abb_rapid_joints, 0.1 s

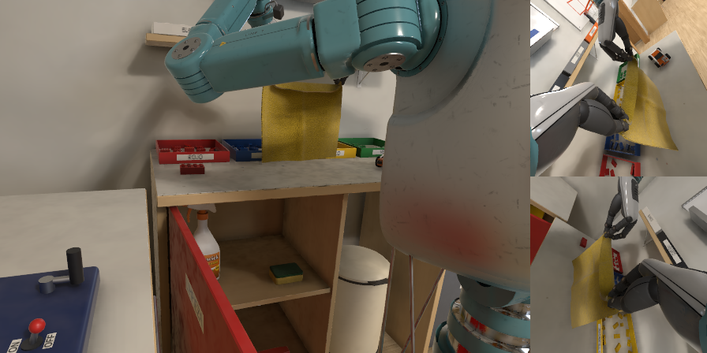R joints 113 22 -78 98 79 -68 22, 545 28 1024, 14 0 -99, 55 83 8, 0, tips 15 38 125, 22 50 126, 6 49 126. L joints 80 47 -32 106 84 -91 -10, 544 223 1024, 14 0 -99, -55 83 -8, 0, tips 14 -39 125, 22 -51 126, 5 -54 125. Torso joints 191. Camera -318 554 1013, 90 -34 -27, -34 -94 5
T_ROB_R: MoveAbsJ [112.6,21.6,-77.9,97.9,79.4,-67.6,21.9], vmax, fine, tool0;
T_ROB_R: g_MoveTo 0.0;
T_ROB_R: Set_thumb [15.1,37.8,125.3];
T_ROB_R: Set_index [21.9,50.5,125.7];
T_ROB_R: Set_middle [5.8,49.5,126.2];
T_ROB_L: MoveAbsJ [80.4,47.4,-31.9,106.1,83.8,-90.8,-10.3], vmax, fine, tool0;
T_ROB_L: g_MoveTo 0.0;
T_ROB_L: Set_thumb [13.8,-39.0,125.1];
T_ROB_L: Set_index [22.0,-51.5,126.0];
T_ROB_L: Set_middle [4.7,-53.5,124.9];
Set_torso [191.3];

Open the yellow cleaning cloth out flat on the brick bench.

T_ROB_R: Set_thumb [19.8,73.5,107.7];
T_ROB_R: Set_index [18.1,26.6,113.0];
T_ROB_R: Set_middle [4.8,37.2,119.1];
T_ROB_L: Set_thumb [18.9,-74.6,107.3];
T_ROB_L: Set_index [18.3,-28.0,114.3];
T_ROB_L: Set_middle [4.9,-43.6,119.8];
